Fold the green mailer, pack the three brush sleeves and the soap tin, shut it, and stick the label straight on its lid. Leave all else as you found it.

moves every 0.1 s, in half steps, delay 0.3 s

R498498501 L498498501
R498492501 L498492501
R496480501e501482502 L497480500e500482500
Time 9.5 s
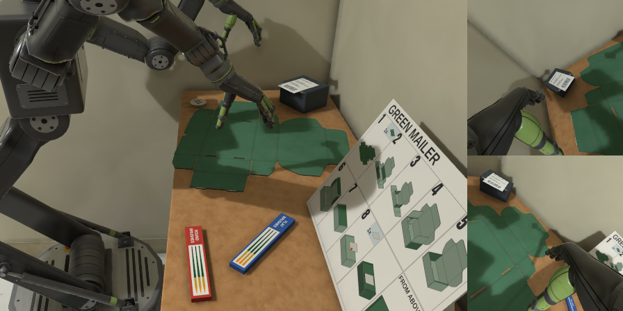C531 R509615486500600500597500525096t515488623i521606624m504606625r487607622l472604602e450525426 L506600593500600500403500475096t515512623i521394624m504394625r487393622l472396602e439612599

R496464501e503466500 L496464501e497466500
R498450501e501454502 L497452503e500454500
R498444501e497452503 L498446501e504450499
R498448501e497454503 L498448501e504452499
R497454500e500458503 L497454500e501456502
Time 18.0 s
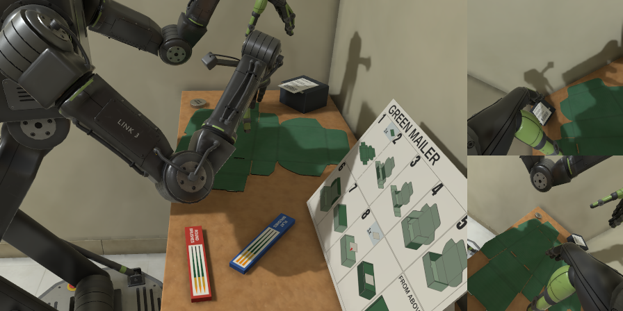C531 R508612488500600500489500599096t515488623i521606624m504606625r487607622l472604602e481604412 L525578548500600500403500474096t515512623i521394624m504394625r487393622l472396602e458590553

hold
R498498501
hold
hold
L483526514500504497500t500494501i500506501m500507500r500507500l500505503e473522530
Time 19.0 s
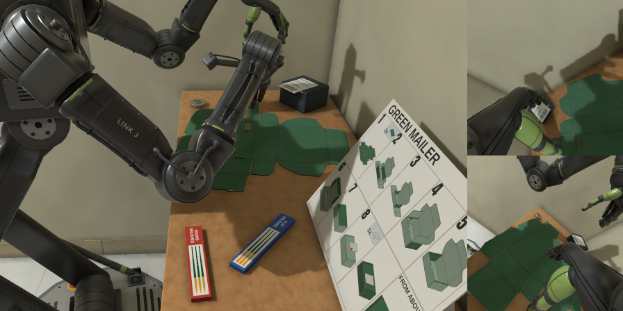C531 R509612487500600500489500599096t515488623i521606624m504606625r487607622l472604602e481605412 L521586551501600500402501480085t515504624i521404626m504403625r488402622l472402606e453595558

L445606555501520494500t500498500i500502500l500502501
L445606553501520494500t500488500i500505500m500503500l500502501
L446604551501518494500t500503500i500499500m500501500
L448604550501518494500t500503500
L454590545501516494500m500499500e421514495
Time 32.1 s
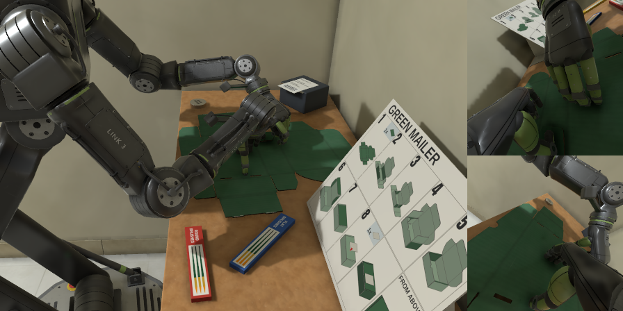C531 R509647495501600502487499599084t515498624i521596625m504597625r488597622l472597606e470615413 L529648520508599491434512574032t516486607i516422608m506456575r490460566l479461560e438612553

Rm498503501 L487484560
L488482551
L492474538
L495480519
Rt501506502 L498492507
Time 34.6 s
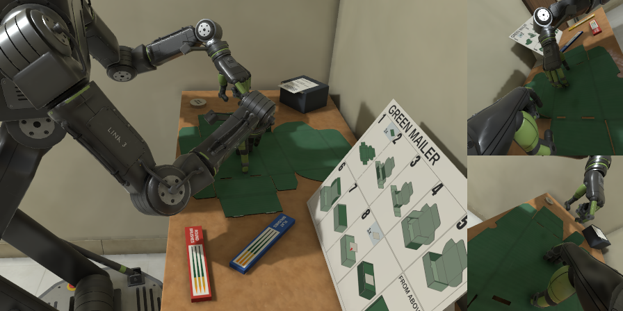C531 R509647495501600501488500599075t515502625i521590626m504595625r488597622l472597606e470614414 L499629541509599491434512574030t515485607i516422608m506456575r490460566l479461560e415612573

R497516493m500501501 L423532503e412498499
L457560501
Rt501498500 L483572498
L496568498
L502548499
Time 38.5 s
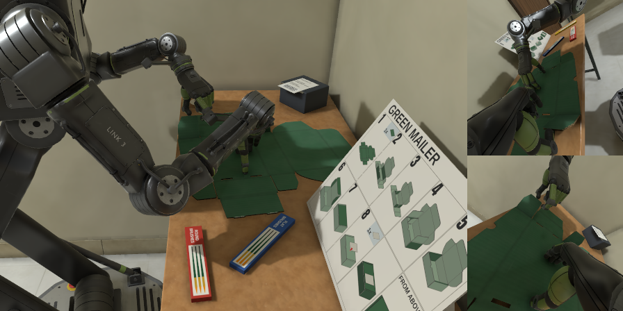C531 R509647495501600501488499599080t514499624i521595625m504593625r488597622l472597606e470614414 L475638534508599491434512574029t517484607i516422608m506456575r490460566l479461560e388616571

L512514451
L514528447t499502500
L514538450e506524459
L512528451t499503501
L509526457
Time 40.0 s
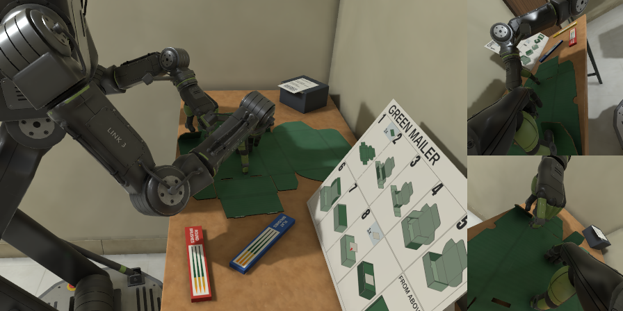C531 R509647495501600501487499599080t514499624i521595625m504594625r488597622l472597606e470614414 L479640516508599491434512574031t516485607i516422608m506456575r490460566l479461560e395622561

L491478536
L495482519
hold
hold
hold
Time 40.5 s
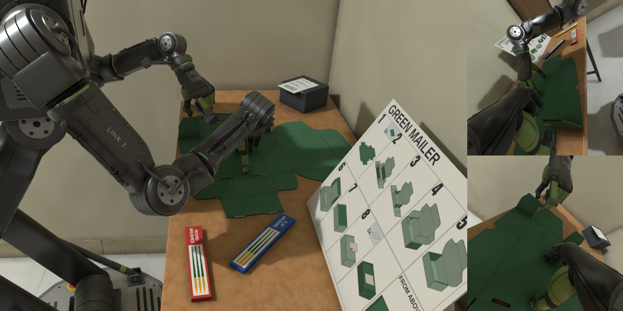C531 R509647495501600501488499599080t514499624i521595625m504594625r488597622l472597606e470614414 L476635529508599491434512574030t515484607i516422608m506456575r490460566l479461560e391618569

hold
R499486493t501503500i500494500m500497500r500489500l500491503 L500470497
R502454490498502501500t501515501i500488500m500494500 L506442495500502500500
R523426481503510500500t501529499i500482500m500490499 L533436483504514502500
R543424465506518501500t502539494i499479498m500487499r500495500l500498500 L560446469508528504500
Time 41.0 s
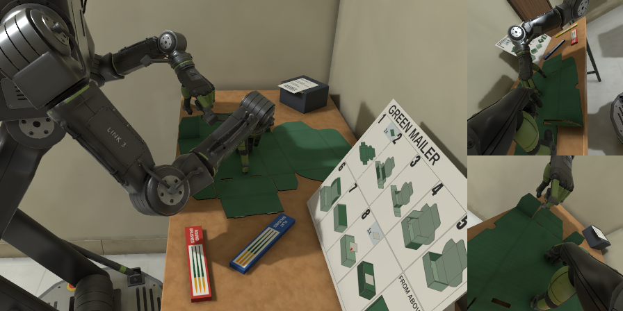C531 R508647495501600500488500599080t514499624i521595625m504594625r488597622l472597606e470614414 L476634529508599491434512574030t515484607i516422608m506456575r490460566l479461560e391617570

R565442447507526499500t500501500i500495500m500495501r500495500l500496499 L584464457509538505500e648478483
R578462437508530501500t499489501m500496501r500495500 L593482453511544507500e646470467
R584470435510534500500m500497501r500495500l499499499e505490475 L583488456509540505500e625464463
R582472436509534498500l499500499 L565490465508532504500
R570478443509528498500 L533494481504518502500
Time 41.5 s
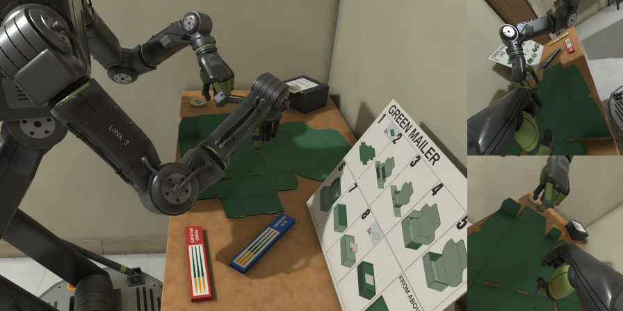C531 R520631487501600504503496600036t516527624i521575625m504582625r488583622l473582611e474610410 L491622523503600495452506588030t515484607i516422608m506456575r490460566l479461560e416613571

R554480456507522499500
R529488476504514499500
R508494494 L497498503
hold
hold
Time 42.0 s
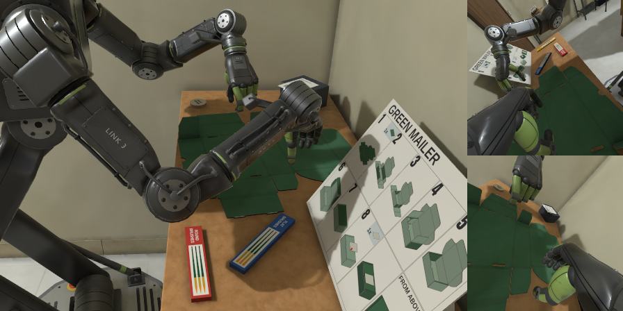C531 R539626472503599512529488595048t515515625i521578625m504578625r488579622l472581609e476607403 L503620517499600500470500595030t515484607i516422608m506456575r490460566l479461560e437606564

hold
hold
hold
L497498503
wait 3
Lt501501501i500499502
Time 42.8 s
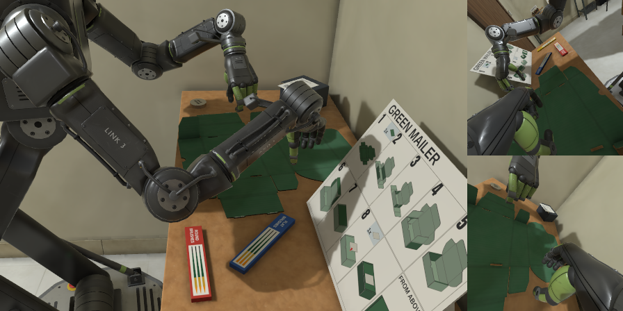C531 R540626472503599512530488595048t515515625i521578625m504578625r488579622l472581609e476607403 L503620517500600500470500595030t515484607i516422608m506456575r490460566l479461560e437606564

Lt502504508i500493510m499499511r500501505l500501501
L497498500t502513515i502483516m499491531r500499524l501503513
Lt498522515i503480514m498463547r498473550l499491537
Lt498521508i504485507m499441538r497446550l495459546
Lt499514501m499448518r497436528l491439530
Lt500507498i503495499m500473503r500457506l494448507
Lt500503499m500490499r501481498l498473495
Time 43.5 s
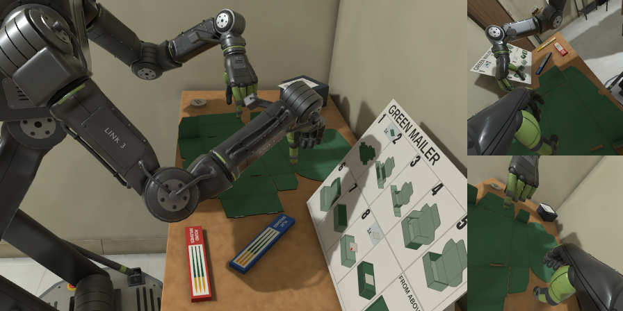C531 R540626472503599512530488595048t515515625i521578625m504578625r488579622l472581609e476607403 L502620517500600500470500595057t517497622i517404624m505447607r489459594l480464576e437606564

Lr501494499l501490496
Ri500501500 Ll500494497
Rt500494501i499507501m500490495r500495499l500499500
Rt500485501i497517501m500477482r500480489l502486498
Rt500477499i495520499m501470464r502463467l506466485
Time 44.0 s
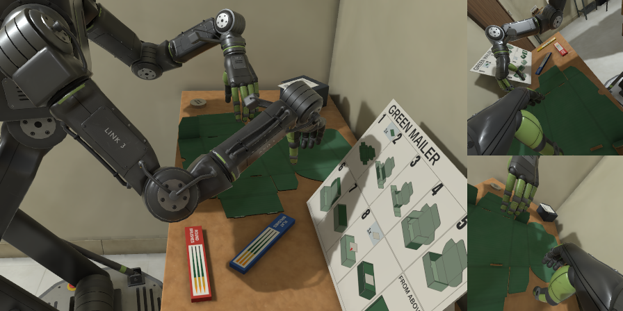C531 R540626472503599512530488595048t515515625i521578625m504578625r488579622l472581609e476607403 L502620517500600500470500595096t515512623i521395624m504395626r488394622l472399604e437606564

Rt500479497i495519497m502478460r502468451l507460464
Rm502488472r502483461l504474458
Rm501496488l501492467
Rm500498493l500501487
Ri500501500m500500495r500500498l501500496
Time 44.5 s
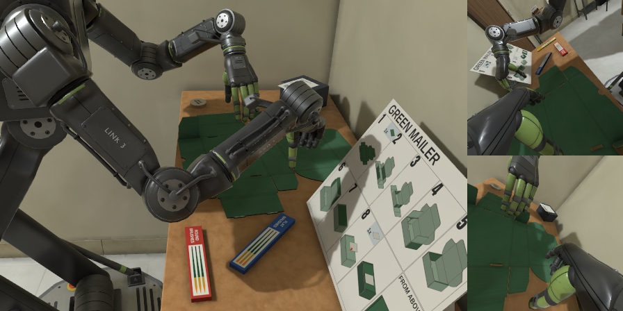C531 R540626472503599512530488595064t515494624i516600625m505547590r489542589l478546593e476607403 L502620517500600500470500595096t515512623i521395624m504394625r488393622l472396602e437606564

R497502500t500510502i500491502r500501496l500501497 L497504500t500490501i500505501m500506500r500506500l500504502
R498524501t501517500i500482499 L497526500t500483501i500512501m500512500r500512500l500509505
R498548501t501517497i500484498 L497552500t500484501i500512501m500512500
R497566500t500513491i500488490 L498572501t500488500i500508499m500512500r500511500l501506503
R497574500t501512484i501490484 L498582501i500508499m500511500r500511500l501508503
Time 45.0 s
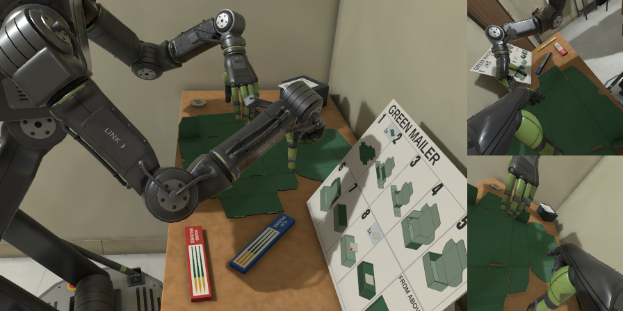C531 R540626472503599512530487595069t514490623i515604624m506543574r490540569l479538561e476607403 L502621517500600500470500595096t515510623i521396625m504395625r488395622l472397603e437606564

R497570500t501513495i500492498m500500499r500500499 L497582500t500494500i499500500m500501500r500506500l501505502
R497556500499500498500t500500499i500499496m500500501r501500500 L497574500t500482499i500507500m500503500r500505500l500506502
R497530500t499500495i500499495m500500501r501500500 L497554500t500496500i500502500
Rt499505496i501493495m500500499r500500499l501500499 L497536500t500488499i500509500m500506500l500503500
Rt499499497i500500496m500500499r499500500l501500500 L497518500t500510500i500501500m500503500l500499499
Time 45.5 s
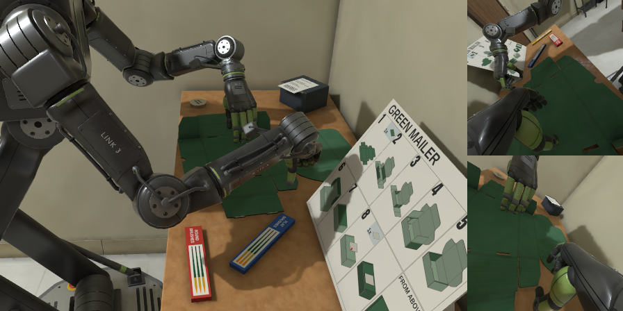C531 R540643472503599512530488595031t516515612i516579613m506543574r490540566l478539559e471611404 L502640517499600500470500595064t515491624i521412626m504413625r488413622l473409609e430612563

Rt500502501i501497499 Lt499510500l500500499
Rt501508499i502492496m500500498r500500498l500500498 Lt499512500
Rt500501499i500499499m500500501r500500501l500499500 Lt499512501l500501500
Rt500497497i499505500r500500501 Lt499512501i500498500
R498498501l500500502 Lt499513501
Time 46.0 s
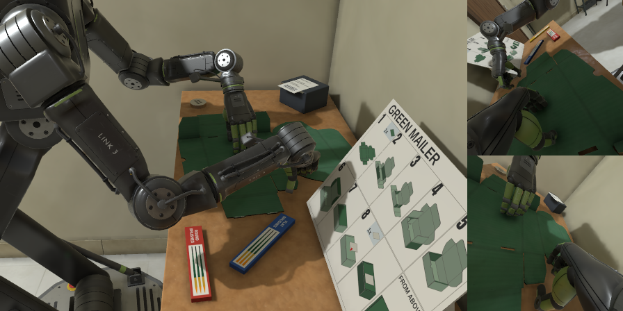C531 R539647472504599511529488595028t515517610i516576609m506543573r490540566l479539559e470612404 L503647517501600499470501595053t515484624i521416626m504415625r488415622l473412609e429613561

Lt498514500i500497499m499500500
R500498503 Lt498515500i500496500
Lt498516500i500497500m499499501
Lt498517500i500500501
Lt498517499i500501500
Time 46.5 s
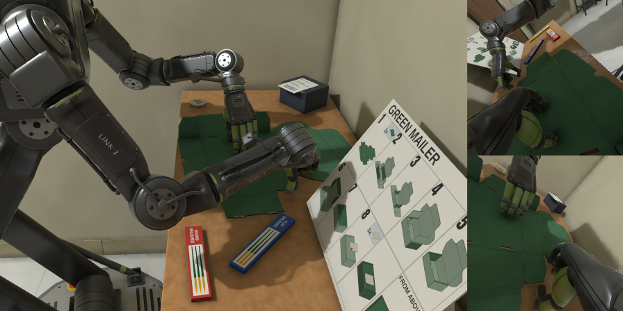C531 R539647471504599512530488595030t516516607i516578608m506543574r490540566l479539560e470612404 L503647516500600500470500595054t516486624i521417625m504416625r488415622l473413609e429613561

Lm500498501
R498504504 Lt500492500i500504500m500501500
R498516504 Lt502472499i500511500m500505500
R497522503 Lt503458495i499518499m500510499
R498518504 Lt503455493i499520498m500511499
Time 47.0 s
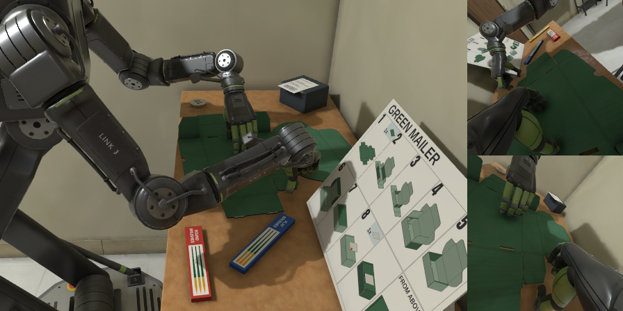C531 R540647472504599511529488595030t516516607i516578608m506543574r490540566l478539560e470612404 L503647516501600499470501595072t514502624i521413625m504416625r488415622l473413609e429614561

R498510507 Lt503466493m500505499
R496504508 Lt499519503i501495501m500495501r500503500l500503500
R494504512 Lt498532505i501488501m500490501r500500499l500500501
R495504517t501500500 Lt498529504i501485501l500499500
R494502515 L494516505504500502500t499522502i501485501m500494501r500498500
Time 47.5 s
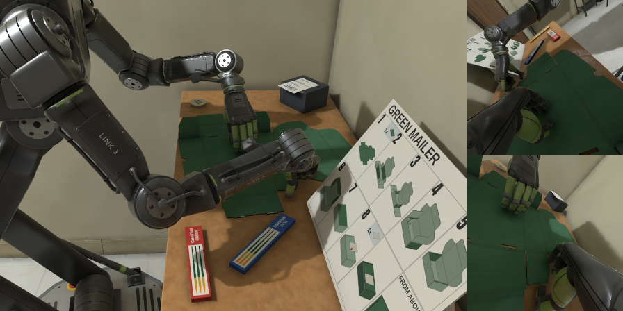C531 R540651473504599512530488595030t516516607i516578608m506543574r490540566l478539560e470613406 L503647516501600499470501595022t516462620i520425625m504425624r488415622l473413609e429614561

R494502512 Lt499519501i501488500
R495496507t502501500 Lt499518501
R495492507t503501500 Lt499519500
R498484507 Lt499516500i500504500
R498474507t503501499 Lt499512499i499507500
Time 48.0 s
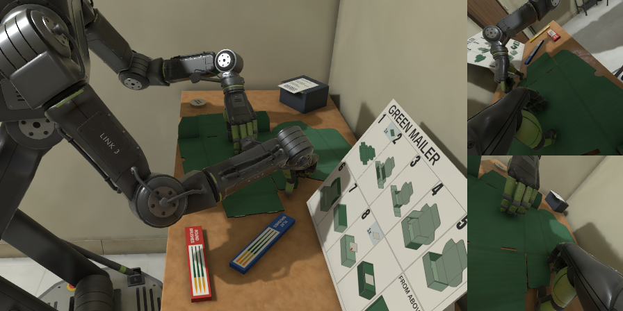C531 R539651475504599511530488595031t514515607i516578608m506543574r490540566l478539560e470613407 L503647516501600499470501595053t516482624i521412626m504416625r488415622l472413609e429613561

R495470509 Lm500498501
R496468511 Lt500503500i499506500m500497501
R496468514 Lt500501500i500506500
R494470518 Lt500499500i500507500
R492472522 Lt500498501
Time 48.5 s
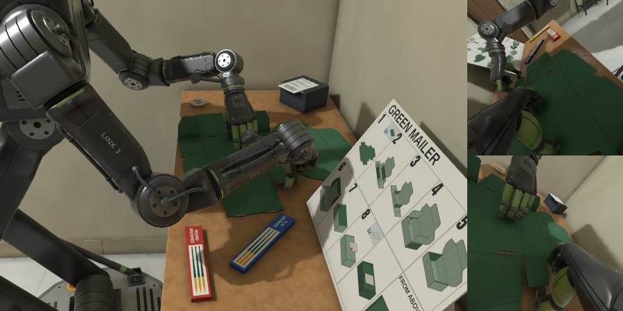C531 R539647476504599511529488595030t516516607i516578608m506543574r490540566l478539560e471612406 L503647516501600500470501595070t515499624i521411625m504416625r488415622l472413609e429613561

R491472528 Lt500497501m500496502
R491476533 Lt500495501i500506501
R491480536 Lt500495501
R489486537 Lt500494500
R492492538 Lt500493500
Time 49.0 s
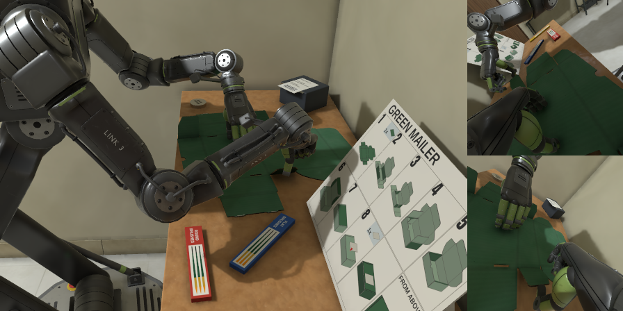C531 R538639480504599511529488595030t516516607i516578608m506543574r490540566l478539560e473611408 L503647516501600500470501595067t515497624i521416625m504416625r488415622l472413609e429613561

R492500540 Lt500492500i500503500
R489512547t500499500 Lt500491500m499498501
R485520551 Lt500491500
R486522550t499499500e502500522 Lt500490500m499499501
R488524543e508494509 Lt501489500
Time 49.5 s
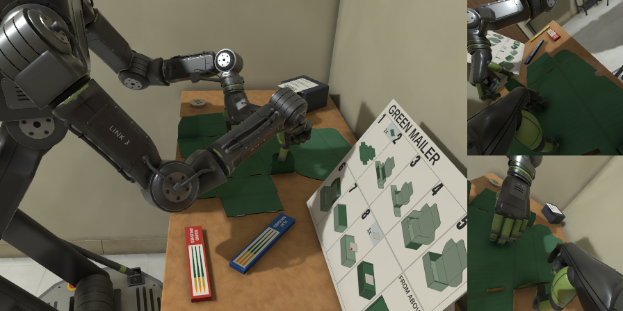C531 R536637490504599511529488595030t517516607i516578608m506543574r490540566l478539560e474611414 L503647517501600499470501595066t515496624i521416626m504414626r488415622l472413609e429613561

R491528536e508492506
R493534529e503496507 Lt501489499i500503499
R494538521 Lt501489499m499501501
R498518507 Lt501489499
R503480487 Li500499500
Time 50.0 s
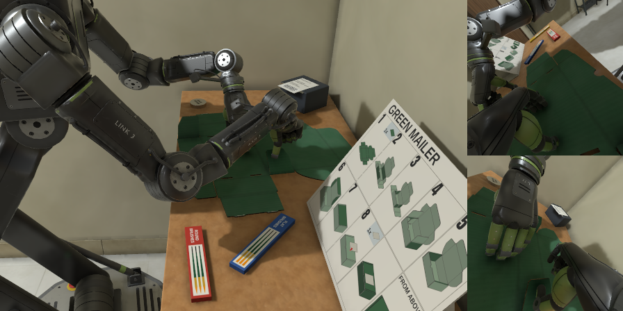C531 R533643503504599511529488595030t516515607i516578608m506543574r490540566l478539560e476610420 L503647517501600499470501595064t515494624i521416626m504414625r488415622l472413609e429613561

R509454467 Li500497501m500502501
R512454449t499500500
R512466441 Lt501494501i500498500m500503501
R512480439
R511484444 Lt500496501i500497500
